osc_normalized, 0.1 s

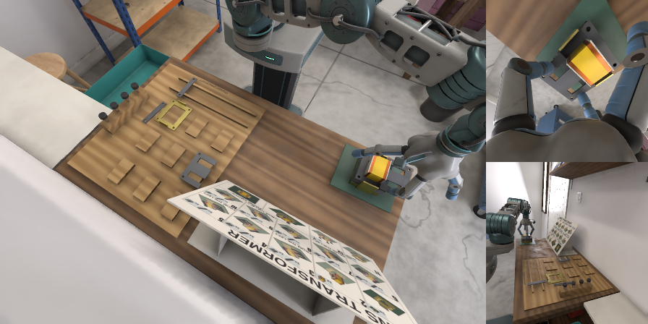R 365 572 74, 0 1 -100, -100 -4 0, 72, tips 0 -45 158, 119 0 142, 0 45 158, -115 0 144. Base. Camera 758 335 617, -37 -21 -91, -51 86 1

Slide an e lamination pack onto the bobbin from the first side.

[-0.002, -0.005, 0.001, 0.000, 0.000, 0.000, 0.29, 0.000, 0.000, 0.000, 0.000, 0.000, 0.000, 0.000, 0.000, 0.000, 0.000, 0.000, 0.000, 0.000, 0.000, 0.000]
